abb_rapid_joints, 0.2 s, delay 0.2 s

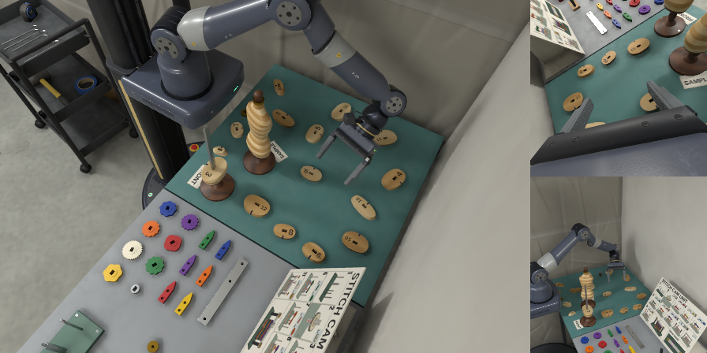R joints -13 67 57 -37 85 -46, 583 -15 126, -22 -67 -71, -95 30 0, 100. Torso joints 590. Base. Camera 727 -592 986, -28 44 -85, 84 55 1
MoveAbsJ [-13.3,66.7,57.0,-37.5,84.8,-45.9], vmax, fine, tool0;
g_MoveTo 99.6;
Set_torso [589.8];
Set_base [0.0,0.0,0.0];

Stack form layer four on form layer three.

MoveAbsJ [-19.0,66.1,61.2,-48.7,68.7,-57.6], vmax, fine, tool0;
Set_base [0.1,0.1,0.0];
